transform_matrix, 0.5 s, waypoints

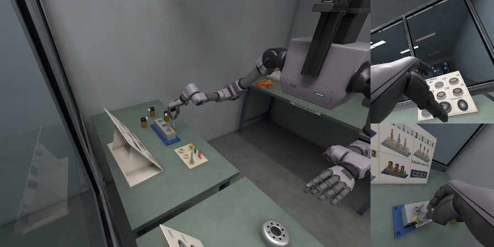R 485 -544 165, 6 -2 -100, 71 -70 6, 1, tips 16 39 124, 21 54 125, 5 55 125, -12 42 56, -28 39 51. L 411 262 280, 78 -24 -58, -62 -22 -75, 96, tips 15 12 123, 26 -105 124, 5 -106 125, -16 -106 122, -40 -102 103. Base. Camera 960 384 786, -44 -72 -54, -85 52 0
right matrix: 0.704 0.707 0.065 0.485 0.710 -0.704 -0.018 -0.544 0.033 0.059 -0.998 0.165; gripper: 0.001; thumb: 0.016 0.039 0.124; index: 0.021 0.054 0.125; middle: 0.005 0.055 0.125; ring: -0.012 0.042 0.056; little: -0.028 0.039 0.051
left matrix: -0.053 -0.621 0.782 0.411 -0.945 -0.222 -0.240 0.262 0.322 -0.752 -0.575 0.280; gripper: 0.096; thumb: 0.015 0.012 0.123; index: 0.026 -0.105 0.124; middle: 0.005 -0.106 0.125; ring: -0.016 -0.106 0.122; little: -0.040 -0.102 0.103
base: 0.000 0.000 0.000

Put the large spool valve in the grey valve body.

right matrix: 0.710 0.701 0.069 0.520 0.704 -0.710 -0.024 -0.622 0.032 0.065 -0.997 0.164; gripper: 0.000; thumb: 0.017 0.050 0.120; index: 0.020 0.048 0.123; middle: 0.005 0.049 0.122; little: -0.027 0.039 0.051
left matrix: -0.050 -0.620 0.783 0.411 -0.946 -0.222 -0.236 0.263 0.320 -0.753 -0.575 0.280
